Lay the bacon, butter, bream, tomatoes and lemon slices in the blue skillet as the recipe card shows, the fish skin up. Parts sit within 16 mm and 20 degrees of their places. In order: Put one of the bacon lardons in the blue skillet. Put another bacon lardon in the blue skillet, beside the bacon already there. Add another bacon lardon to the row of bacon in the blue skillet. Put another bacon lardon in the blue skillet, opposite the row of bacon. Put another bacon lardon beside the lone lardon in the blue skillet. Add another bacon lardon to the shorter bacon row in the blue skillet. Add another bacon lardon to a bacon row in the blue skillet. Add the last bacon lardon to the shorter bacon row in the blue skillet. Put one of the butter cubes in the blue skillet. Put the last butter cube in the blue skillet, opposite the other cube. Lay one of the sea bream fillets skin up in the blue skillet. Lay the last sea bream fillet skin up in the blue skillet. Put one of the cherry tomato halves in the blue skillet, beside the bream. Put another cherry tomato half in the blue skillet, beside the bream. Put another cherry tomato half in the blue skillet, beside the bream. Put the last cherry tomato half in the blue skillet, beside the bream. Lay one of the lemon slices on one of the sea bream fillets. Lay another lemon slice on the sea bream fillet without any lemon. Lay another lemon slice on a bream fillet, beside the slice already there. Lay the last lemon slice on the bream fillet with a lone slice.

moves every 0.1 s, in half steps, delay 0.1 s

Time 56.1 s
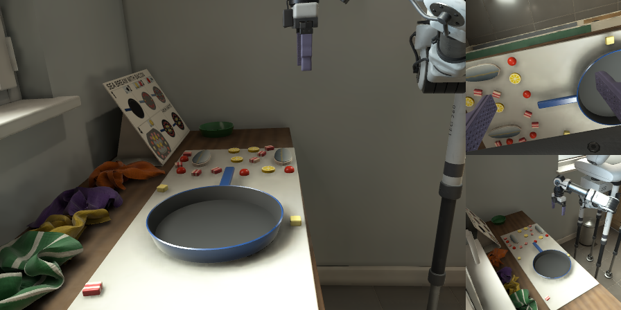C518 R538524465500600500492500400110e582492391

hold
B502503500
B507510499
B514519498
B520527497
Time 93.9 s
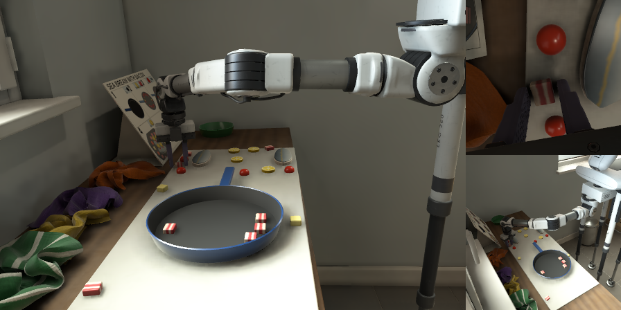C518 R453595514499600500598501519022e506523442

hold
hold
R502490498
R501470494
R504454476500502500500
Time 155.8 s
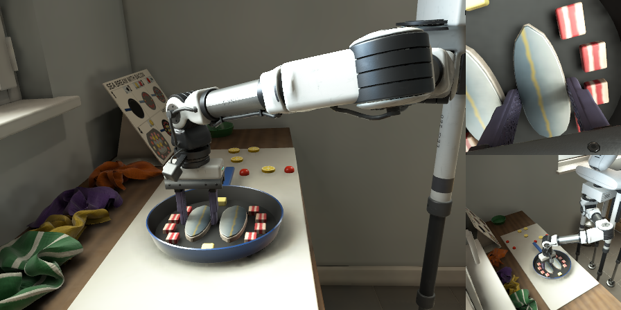C518 R478594421500600500401500511057e548516367

hold
R500490500
R500470500
R495452516
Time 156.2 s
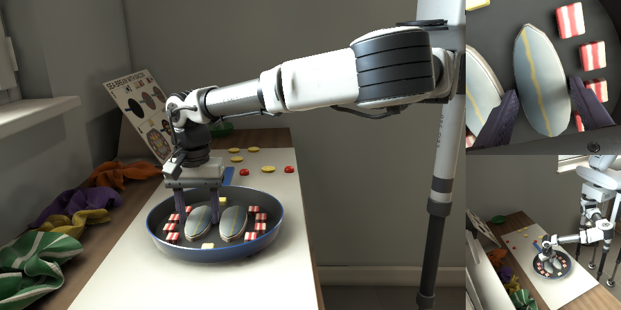C518 R478591421500600500401500511057e548514367

R488444543500502500500
R479448576500506500500
R473458601498506500500
R470468615500506500500
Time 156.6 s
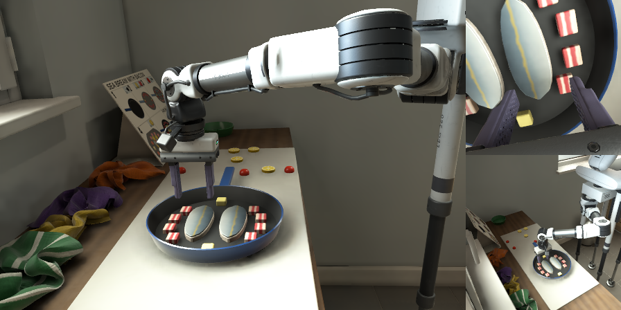C518 R474581435500600500401500514057e540509374

R468478619500506500500
R468486619500508500500
R469490623500508500500e431508584
R469496623500506500500
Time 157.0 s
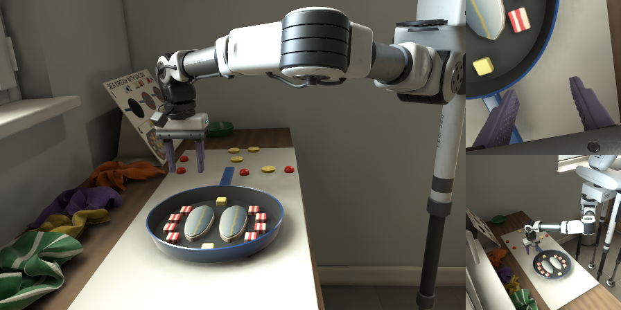C518 R467577460500600500402500519057e525508391

R469502623500506500500
R468508621500506502500
R470510619502506502500
R473514609502506502500
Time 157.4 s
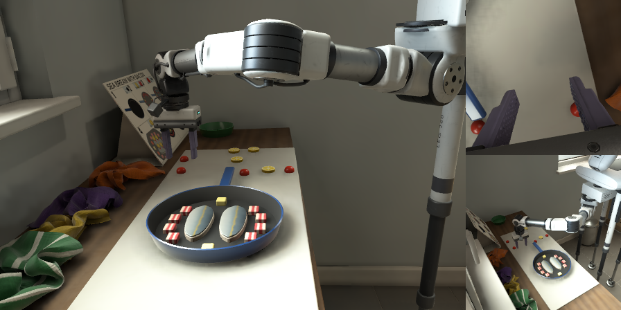C518 R461578485501600500403501523057e513511412

R476518594500506502500
R480522572
R486524547500502500500
R492518523
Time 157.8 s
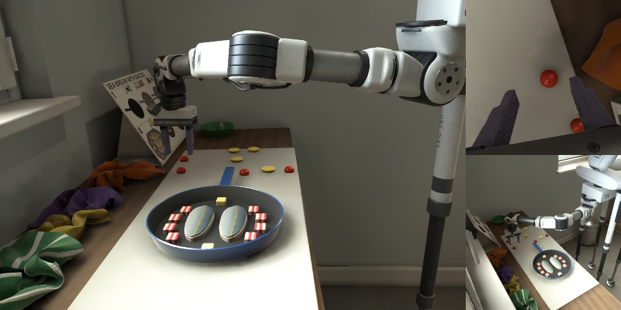C518 R457582501500600499403501525057e508515427

R497508508
hold
hold
hold
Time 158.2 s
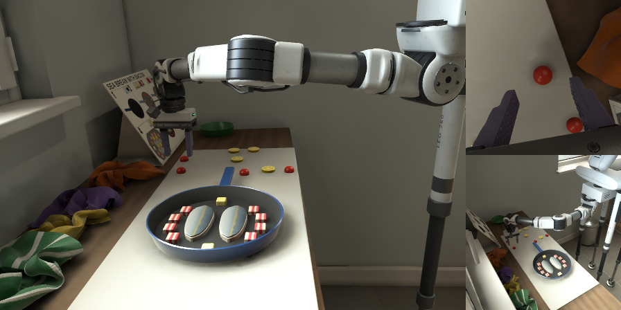C518 R456583502500600500403501526057e508516429

hold
R502516500500502500486
R502532502
R502546502500500500500
R502546502
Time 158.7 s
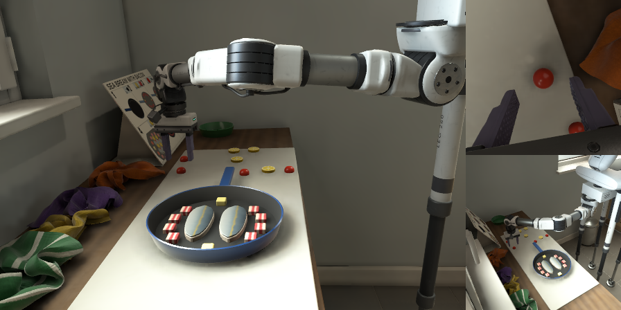C518 R457589502501600500404501526050e508518429

R502540500
R502530500
R500516500
hold
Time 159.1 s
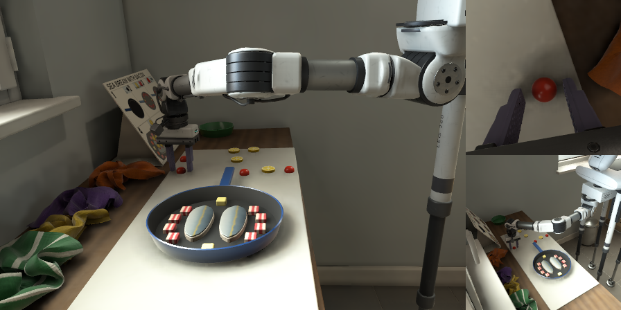C518 R457595502500600500403501526043e507522429

hold
hold
R500500500500500500479
hold
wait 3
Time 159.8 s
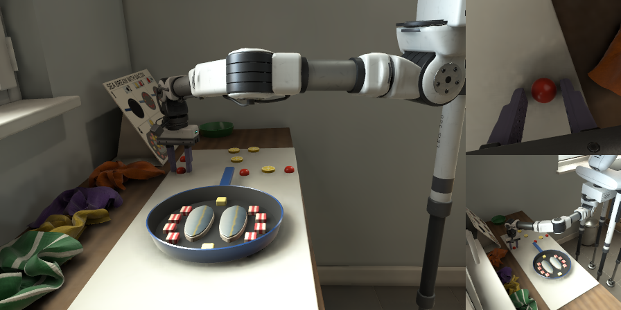C518 R457595502500600500403500526027e507522429

hold
R500490496
R499470492
R504454472500498502500
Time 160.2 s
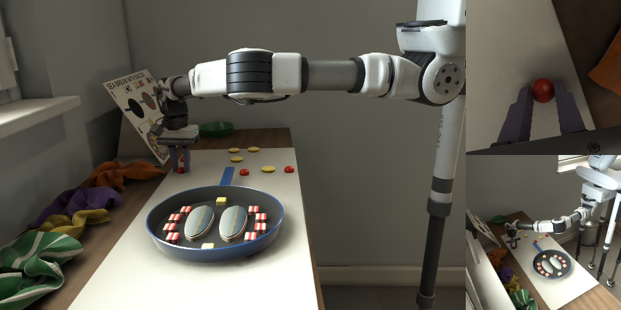C518 R457594502500600500403500526025e507520428

R511448443
R516454410500496500500
R518462388500494498500
R519470374500492498500e543484392
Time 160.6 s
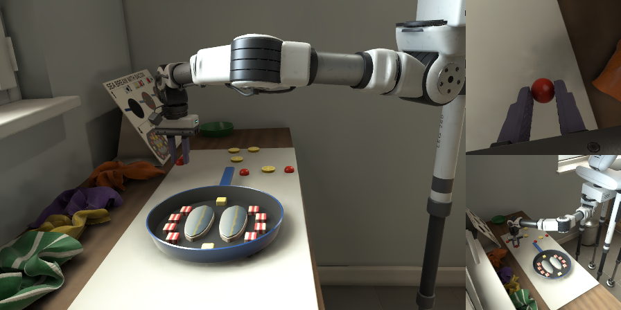C518 R459584488499600500403499524025e512513412

R519478370500494498500e551488393
R519484370500494500500
R521488370500494500500
R521490370500494498500
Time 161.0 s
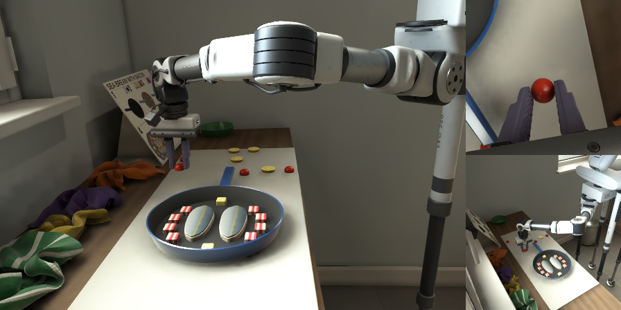C518 R463580462499600500402499519025e524510391

R521496370500494498500
R521500370500494498500
R523500370500494500500
R523502372500494500500
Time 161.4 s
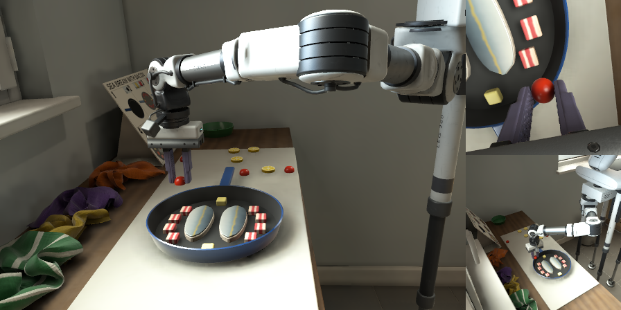C518 R468579435500600500401500515025e539509375

R521506372498494500500
R520512380498494498500
R517514394500494498500e553514463
R513518419e540518472
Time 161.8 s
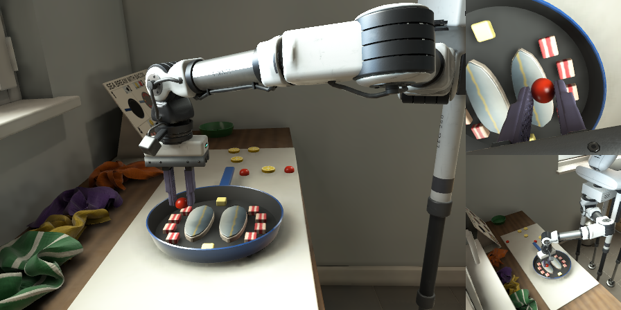C518 R472580409500600500401500511025e552510365

R509520445500498500500
R506518471
R501510488
hold
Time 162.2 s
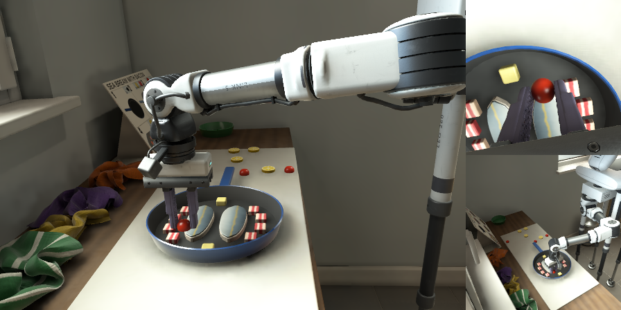C518 R474584399500600500400500509025e556513363

hold
hold
R500520500
R500542502
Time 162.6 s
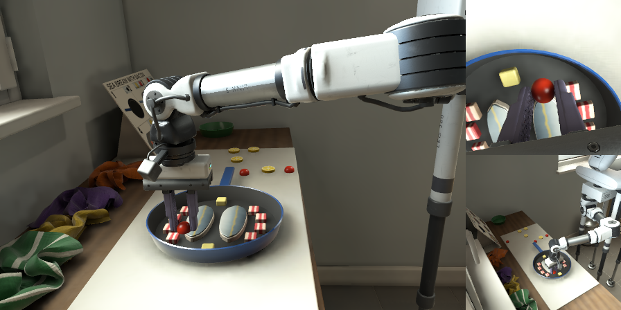C518 R474585399500600500400500509025e556513363

R500550502
R500542500
R502526498
R500510500
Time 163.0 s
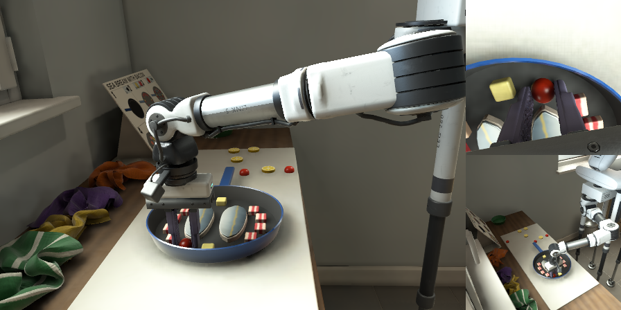C518 R474594399500600500400500509025e555517363

hold
hold
R500500500500498500505
hold
hold
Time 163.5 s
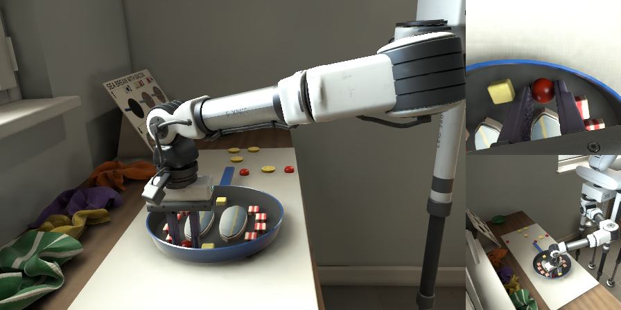C518 R474594399500600500400500509027e555517363

hold
R500488500
R500470500
R503452516500504500500
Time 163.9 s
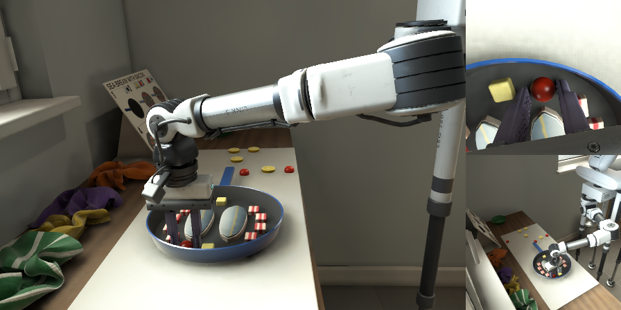C518 R474591399500600500400500509030e555516363

R512440543500510500500
R522444572500518500500
R531454598500522500500
R536470613500524500500
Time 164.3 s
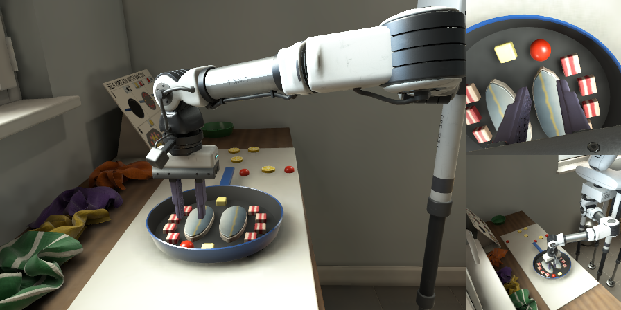C518 R478580412500600500402500519030e554509365

R537480621500526500500e466488523
R537486621500526500500
R537492619500526498500
R537494619502524498500
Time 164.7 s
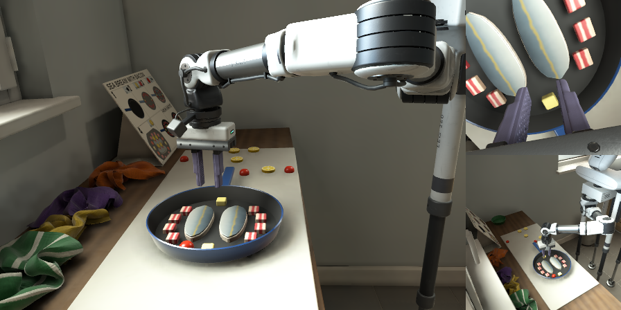C518 R485577437500600499407500537030e546506371

R537498621502524500500
R537500621500526500500
R537504623500526500500
R537508621500526500500e432508570
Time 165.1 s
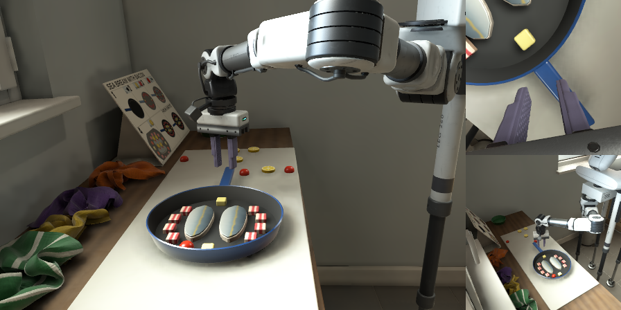C518 R493577462500600499415500553030e533505382

R537510619502524500500
R534514609502522500500
R528518594500520500500
R520520572500516500500
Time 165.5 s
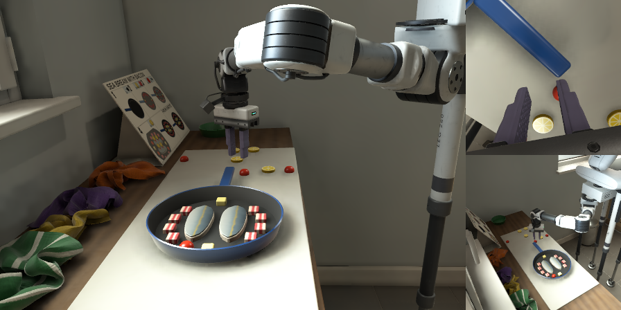C518 R500580485500600499425500566030e520507398

R512522549502512500500
R506520528502508500500
hold
hold
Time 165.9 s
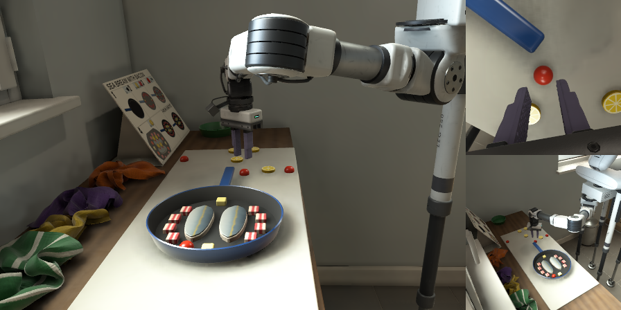C518 R502584492500600500430500571030e517509404

hold
hold
R502514500500500500513
R504530500
R504544500
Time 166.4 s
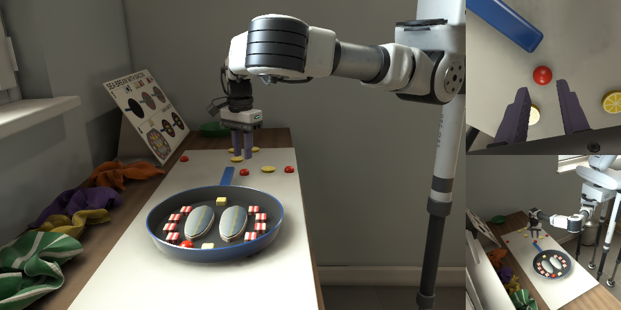C518 R502585492500600500430500571030e516510404

R502548500
R502542500
R500530500
R500516500
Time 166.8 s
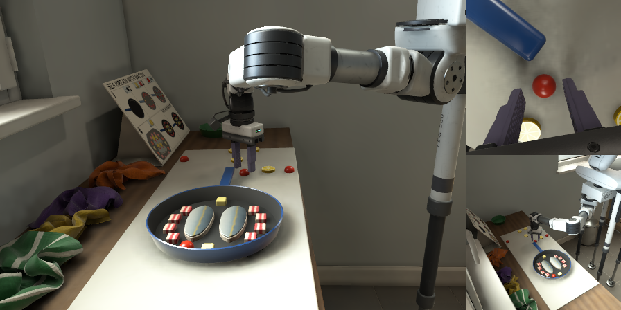C518 R502594492500600500429500571043e515514405

hold
hold
hold
R500498500500500500480
hold
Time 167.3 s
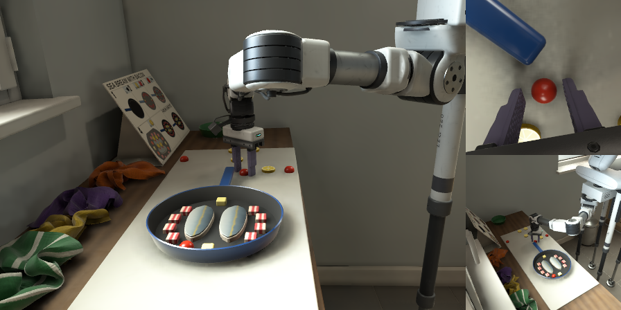C518 R502595492500600500429500571043e515514405

R500500500
hold
hold
hold
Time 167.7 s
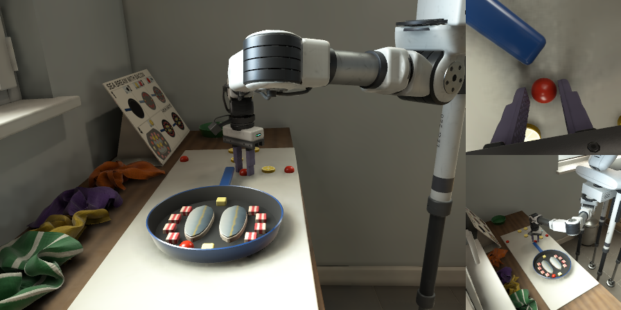C518 R502595492500600500429500571026e515514405

hold
hold
R500488500
R500470498
R498452480500496500500
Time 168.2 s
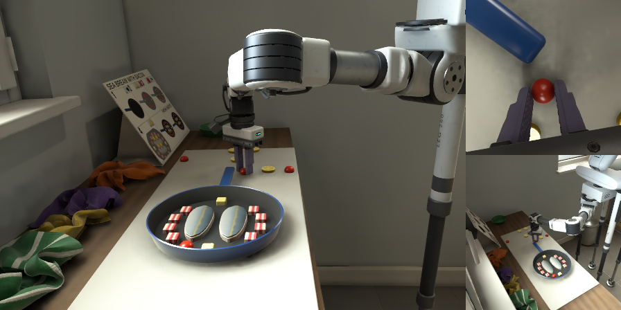C518 R502593492500600500429500571025e516513405

R496446454500490500500
R493450424500482500500e546474430
R491460398500478500500e561482414
R490470384500476498500
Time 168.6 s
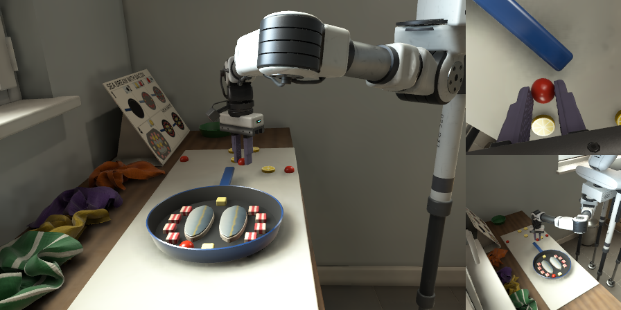C518 R501583477499600500422499563025e525508391

R492476380500474498500
R491482378500474500500
R489488376498474500500
R487494377498474500500
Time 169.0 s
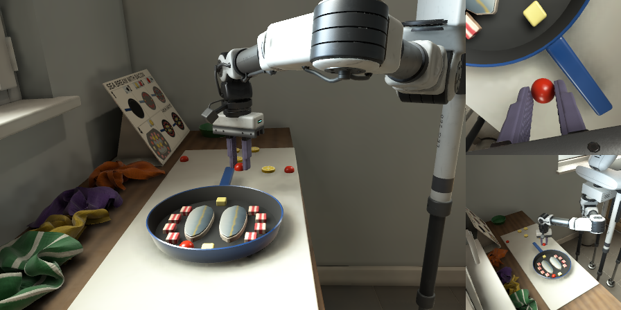C518 R499578452500600500412500547025e542505374

R487496377500476500500
R489500376500476500500e586506446
R493502376500474498500e580510455
R493506376498474498500e577510461
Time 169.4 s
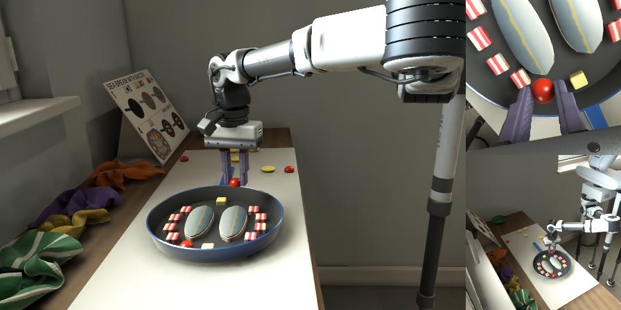C518 R497578427500600501405500531025e560506363

R491510378498476500500
R492514388498478500500
R492518404500480500500
R494520426500484500500
